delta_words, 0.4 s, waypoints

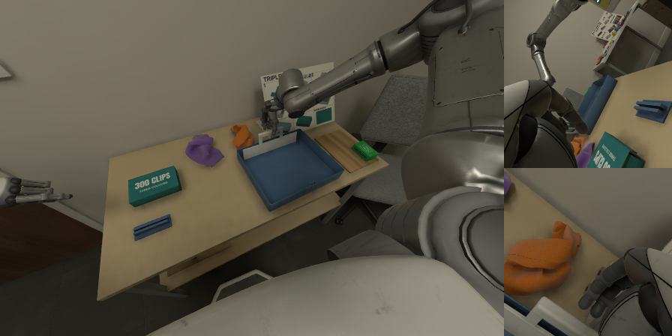R 80 470 604, 7 99 -15, -44 16 88, 42, tips 14 21 134, 25 79 135, 6 79 135, -11 80 131. L -567 438 239, 41 83 39, -91 42 6, 50, tips 11 -6 134, 16 -96 135, 7 -47 80, -11 -44 71. Base. Camera 589, 0 78 63, 100 0 0

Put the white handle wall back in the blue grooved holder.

R down 12 near 1 tipaway 1 close 2t500502500i500500500m500500501r500501500 L right 0 tipaway 0 close 1t501500500i499500500m500500500r500500500 B500500500
